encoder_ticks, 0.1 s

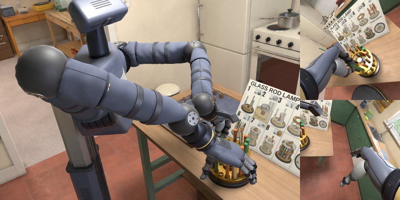R joints 6 135 -21 133 87 -22 49, 413 -372 340, 0 0 -100, 100 0 0, 96, tips 15 -12 123, 21 106 124, 4 106 125, -13 107 122, -28 104 102. L joints 91 -8 -101 88 -110 111 -37, 463 -68 232, 0 4 -100, -65 -76 -3, 5, tips 14 -34 124, 23 -54 125, 6 -54 126, -10 -43 56, -22 -42 51. Torso joints 780. Base. Camera 287 -917 892, -8 87 -49, 99 3 -11
2119,3586,1805,3558,3033,1795,2609,96,15,-12,123,21,106,124,4,106,125,-13,107,122,-28,104,102,3089,1956,897,3050,801,3316,1622,5,14,-34,124,23,-54,125,6,-54,126,-10,-43,56,-22,-42,51,780,0,0,2048

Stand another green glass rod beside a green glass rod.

2123,3588,1805,3558,3042,1794,2601,96,15,-12,123,21,106,124,4,106,125,-13,107,122,-28,104,102,3064,1954,892,3042,777,3314,1623,0,14,-43,122,22,-49,123,6,-48,123,-10,-43,55,-22,-42,51,779,0,0,2048
